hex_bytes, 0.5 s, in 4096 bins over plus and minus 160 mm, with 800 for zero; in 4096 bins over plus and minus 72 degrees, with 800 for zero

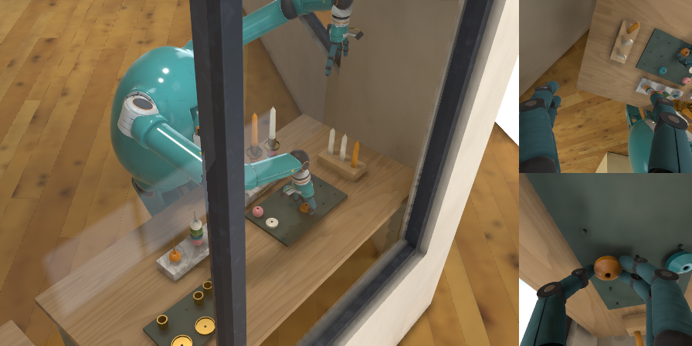R 173 1382 1373, 18 98 11, -53 0 85, 31, tips 0 -23 146, 12 27 146, -12 25 147. L 277 1037 1753, 0 100 0, -44 0 -90, 126, tips 0 75 145, 12 -74 147, -12 -74 147. Base. Camera 1432, 1 67 75, 100 -1 0

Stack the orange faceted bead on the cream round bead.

8A08105797F57FD7B8DE2800800800800800800800800800800800800800800800000800800800800800800800800800800800800
